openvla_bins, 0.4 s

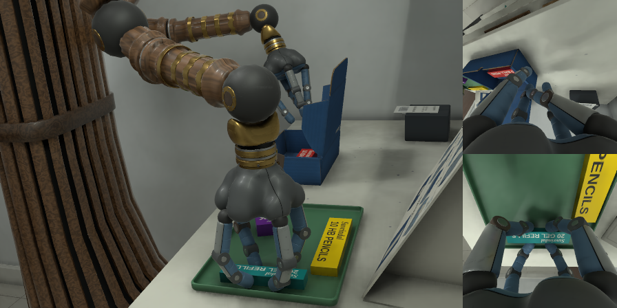R 53 183 831, 9 95 31, 43 24 -87, 43, tips 0 -31 177, 30 -1 176, -1 31 176, -32 1 176. L 190 -121 1480, 35 93 -12, 0 12 99, 0, tips 0 -27 161, 32 -5 189, -1 -35 190, -24 -3 188. Base. Camera 1254, -9 -95 -30

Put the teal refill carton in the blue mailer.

127 116 124 128 128 128 36 128 128 128 128 129 128 129 128 128 128 128 128 128 128 128 128 128 128 0 128 128 128 128 128 128 128 128 128 128 128 128 128 128 128
